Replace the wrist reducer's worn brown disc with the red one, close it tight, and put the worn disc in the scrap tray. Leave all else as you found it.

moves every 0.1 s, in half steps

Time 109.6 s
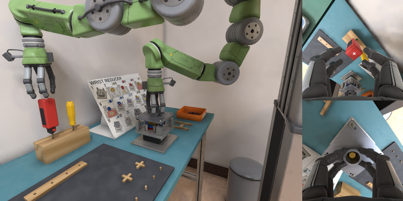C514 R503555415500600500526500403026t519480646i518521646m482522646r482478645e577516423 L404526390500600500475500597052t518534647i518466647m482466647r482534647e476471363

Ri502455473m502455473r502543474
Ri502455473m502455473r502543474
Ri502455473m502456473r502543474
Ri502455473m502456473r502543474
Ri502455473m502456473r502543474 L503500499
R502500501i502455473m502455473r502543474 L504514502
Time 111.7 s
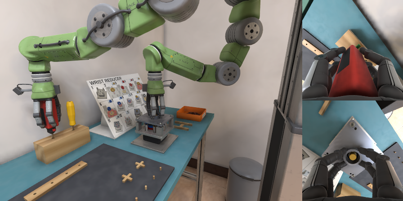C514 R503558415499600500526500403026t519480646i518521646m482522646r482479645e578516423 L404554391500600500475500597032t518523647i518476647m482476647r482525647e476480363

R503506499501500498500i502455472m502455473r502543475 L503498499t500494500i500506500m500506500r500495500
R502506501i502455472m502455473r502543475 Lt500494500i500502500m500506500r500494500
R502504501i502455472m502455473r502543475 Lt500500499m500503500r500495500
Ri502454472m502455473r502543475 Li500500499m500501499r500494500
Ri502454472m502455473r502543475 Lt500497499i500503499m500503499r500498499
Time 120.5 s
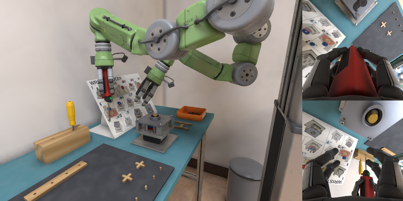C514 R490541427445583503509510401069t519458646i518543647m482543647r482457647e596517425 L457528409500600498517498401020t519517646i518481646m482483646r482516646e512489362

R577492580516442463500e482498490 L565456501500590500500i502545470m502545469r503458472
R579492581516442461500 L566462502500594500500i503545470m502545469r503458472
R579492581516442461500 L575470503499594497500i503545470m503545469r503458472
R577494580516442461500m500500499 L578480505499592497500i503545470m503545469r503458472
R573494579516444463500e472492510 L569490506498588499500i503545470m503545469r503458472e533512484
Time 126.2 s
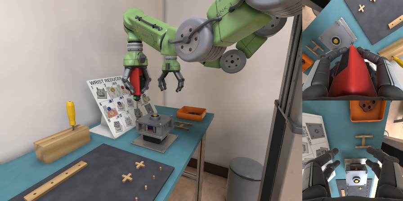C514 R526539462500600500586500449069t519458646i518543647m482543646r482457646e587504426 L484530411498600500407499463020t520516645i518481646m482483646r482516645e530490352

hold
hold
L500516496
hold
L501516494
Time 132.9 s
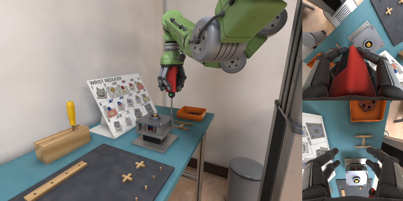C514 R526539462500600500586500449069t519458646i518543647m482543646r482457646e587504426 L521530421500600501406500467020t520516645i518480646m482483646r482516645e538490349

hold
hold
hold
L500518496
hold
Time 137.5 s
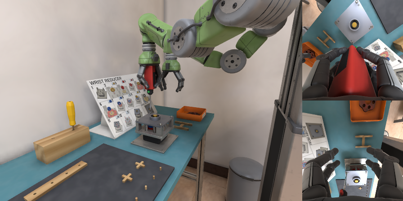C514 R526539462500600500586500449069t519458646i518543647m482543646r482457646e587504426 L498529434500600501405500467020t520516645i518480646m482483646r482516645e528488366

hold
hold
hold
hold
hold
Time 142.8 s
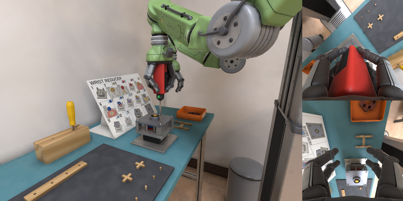C514 R525539462500600499586500449069t519458646i518543647m482543646r482457646e587504426 L507526397500600500405500468020t520516645i518480646m482483646r482516645e543489333

L503502499
L503508499502500501500
L502508501
L500506500
L501506498
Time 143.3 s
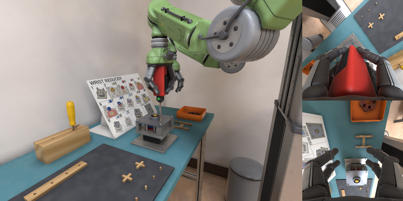C514 R525539462500600499586500449069t519458646i518543647m482543646r482457646e587504426 L507528397500600501405500468020t520516645i518480646m482483646r482516645e543490333

L503508499
L503514499
L501520498
L502520496
L502520496
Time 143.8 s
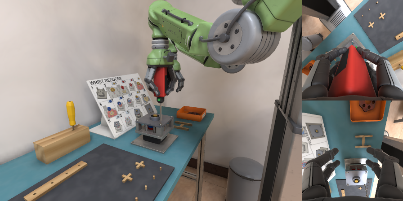C514 R526539462500600500586500449069t519458646i518543647m482543646r482457646e587504426 L508529397499600502405500468020t520516645i518480646m482483646r482515645e543492333

L500522496
hold
hold
hold
hold
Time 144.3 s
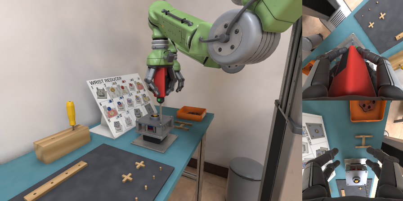C514 R526539462500600500586500449069t519458646i518543647m482543646r482457646e587504426 L508529397499600502405500468020t520516645i518480646m482483646r482515645e543492333

hold
hold
hold
L500520496
hold
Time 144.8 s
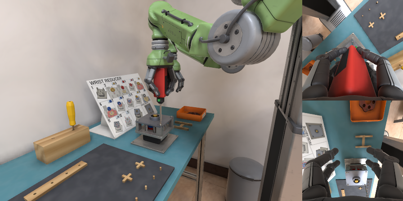C514 R526539462500600500586500449069t519458646i518543647m482543646r482457646e587504426 L508529397499600502405500468020t520516645i518480646m482483646r482515645e543492333

L500520496
hold
hold
L500520496
hold
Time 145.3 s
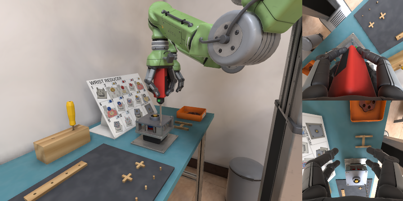C514 R526539462500600500586500449069t519458646i518543647m482543646r482457646e587504426 L508530397499600502405500468020t520516645i518480646m482483646r482515645e543492333

hold
hold
hold
L501520498
L501518498
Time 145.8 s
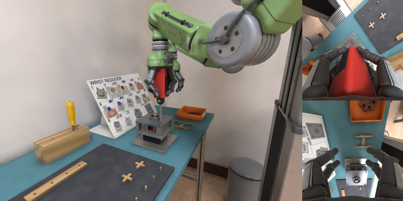C514 R526539462500600500586500449069t519458646i518543647m482543646r482457646e587504426 L508530397499600502406500467020t521516645i518480646m482483646r482516645e543492333

hold
hold
hold
hold
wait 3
L500508496498496499500
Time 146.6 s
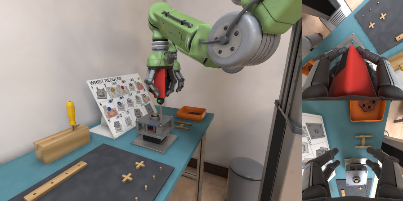C514 R526539462500600500586500449069t519458646i518543647m482543646r482457646e587504426 L508530397499600502406500466020t521515645i518480646m482484646r482516645e543493333

L500498496498486499500
L499490497
L501482498
L501476498502510501500
L496476498502520501500
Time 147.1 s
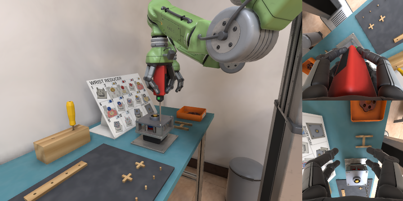C514 R525539462500600499586500449069t519458646i518543647m482543646r482457646e587504426 L507527397499600501407500464020t521516645i518480646m482483646r482516645e543491333

L478484500500526500500
L454492500500528500500
L421494501500536500500e477492540
L399492503500544500500e461494551
L388490503500550500500e449490554
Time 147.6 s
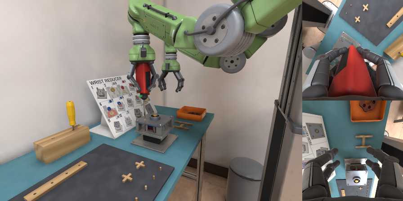C514 R525539462500600500586500449069t519458646i518543647m482543646r482457646e587504426 L492525397501600501400501491020t520516645i518480646m482483646r482516645e538487341

L386490502501552503500e441490551
L386490502501552503500e434486548
L389490501501550503500
L389492501501552503500
L388496498501552503500
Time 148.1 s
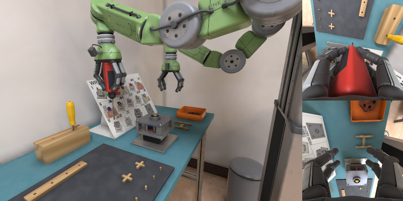C514 R525539462500600500586500449069t519458646i518543647m482543646r482457646e587504426 L459524398502600500409502541020t520516645i518480646m482483646r482516645e521483353

L388500492501550503500
L389506485501550503500
L390510484503552503500
L392512483503552503500
L392512483502550505500
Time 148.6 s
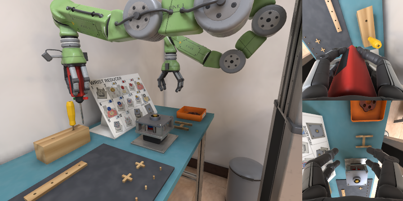C514 R525539462500600500586500449069t519458646i518543647m482543646r482457646e587504426 L430527395503600500437502578020t520516645i518480646m482483646r482516645e499476360

L394512483502550505500
L402510485501556503500
L417510486501556503500
L434518492503542503500
L451526492502526505500
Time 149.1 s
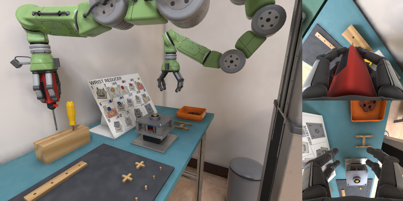C514 R525539462500600500586500449069t519458646i518543647m482543646r482457646e587504426 L408532391503600500475501597020t520516645i518480646m482483646r482516645e479468363

L474526495500514504500e475508502
Re497498503 L490520498501508503500e490518502
L500510500501504503500
hold
hold
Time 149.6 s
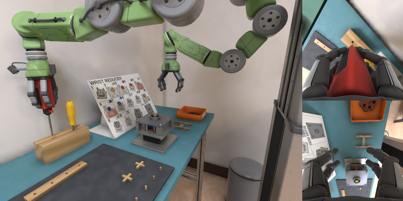C514 R525539462500600500586500449069t519458646i518543647m482543646r482457646e587504425 L405536391502600500481500598020t520516645i518480646m482483646r482516645e476470363

L504496502
hold
hold
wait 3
L504494500
hold
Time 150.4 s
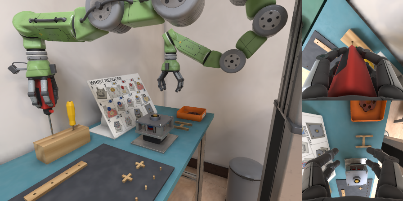C514 R525539462500600500586500449069t519458646i518543647m482543646r482457646e587504425 L405536391501600500481500598020t520516645i518480646m482483646r482516645e477470363

L504494500
hold
hold
L503506499
L503518499
L503524497
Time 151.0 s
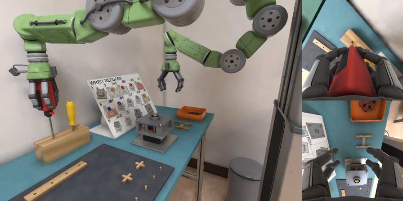C514 R525539462500600500586500449069t519458646i518543647m482543646r482457646e587504425 L405538391501600500481500598020t520516645i518480646m482483646r482516645e476471363

L501526498
L503538499
L504550500
L504550500
L503542499
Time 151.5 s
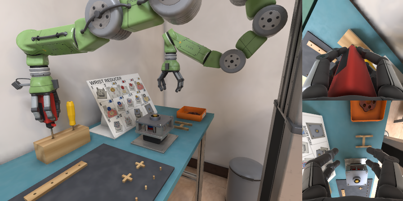C514 R525539462500600500586500449069t519458646i518543647m482543646r482457646e587504425 L405551391502600500481500598020t520516645i518480646m482483646r482516645e476474363

L504530500
L504518500t499476488i499536481m499535480r499467481
L504508500t499491497i500513496m500513496r500488496
Lt500501500i500500501m500499500r500500501
Li500499500m500499500r500501500
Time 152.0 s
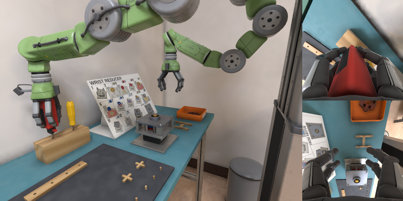C514 R525539462500600500586500449069t519458646i518543647m482543646r482457646e587504425 L405555391501600500481500598023t521517646i518479646m482482647r482517646e475476364

Lt500501499i500499499m500499499r500501499
Lt499501499i500499499m500499499r500501499
Lt499506500i500495500m500493500r500507500
Lt498514501i500488500m500486500r500515500
Lt498517501i500485500m500483500r500516500
Lt499509501i500492500m500490500r500510500
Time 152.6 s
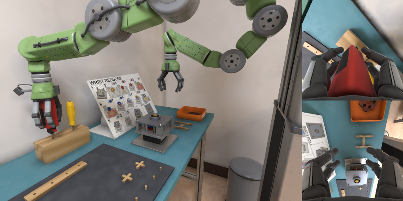C514 R525539462500600500586500449069t519458646i518543647m482543646r482457646e587504425 L405555391501600500481500598048t519532646i518467646m482469646r482530646e475476364

Li500498501m500497501r500504501
hold
L503494499i500502500m500501500
L503476499
L503452499
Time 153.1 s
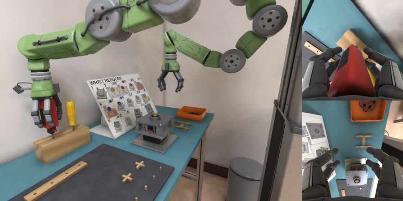C514 R525539462500600500586500449069t519458646i518543647m482543646r482457646e587504426 L405552391501600500481500598052t519534646i518466646m482466647r482534647e475476363

L503422499
L503402499
L503390499
L510394498
L540420497
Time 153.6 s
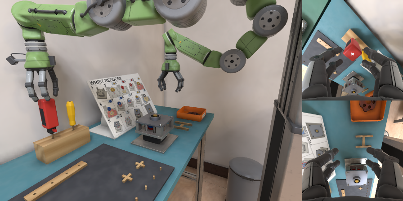C514 R525539462500600499586500449069t519458646i518543647m482543646r482457646e587504426 L405529391500600500481500598052t519534646i518466646m482466646r482534647e477468363

L574454499
L597482498
L599496496
L588506498
L568506498
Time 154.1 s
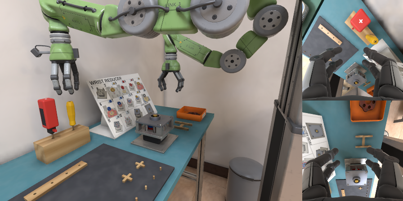C514 R526539462500600499586500449069t519458646i518543647m482543646r482457646e587504426 L428524390500600501481499598052t519534646i518466646m482466646r482534647e496474358

L548506499
L531504498
L515502500
hold
hold
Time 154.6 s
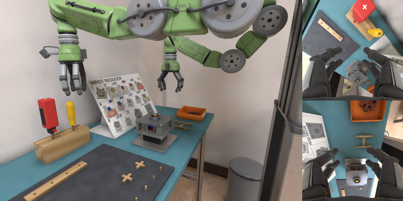C514 R525539462500600500586500449069t519458646i518543647m482543646r482457646e587504426 L433524390501600500481500598052t519534646i518466646m482466646r482534647e501476357

hold
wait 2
L503500499
L503502499
hold
hold
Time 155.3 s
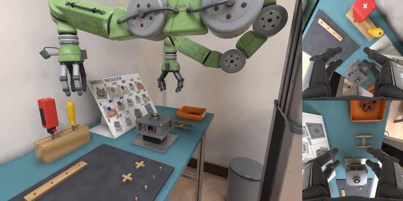C514 R525539462500600500586500449069t519458646i518543647m482543646r482457646e587504426 L433525390501600500481500598052t519534646i518466646m482466646r482534647e501476357

hold
hold
hold
hold
L501498498
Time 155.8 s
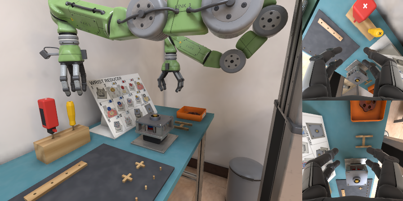C514 R525539462500600500586500449069t519458646i518543647m482543646r482457646e587504426 L434525390501600500481500598052t519534646i518466646m482466646r482534647e501476357

hold
hold
hold
hold
hold
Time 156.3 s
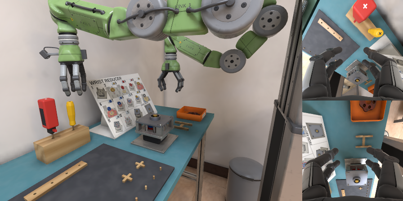C514 R525539462500600500586500449069t519458646i518543647m482543646r482457646e587504426 L433525390501600500481500598052t519534646i518466646m482466646r482534647e501476357

done
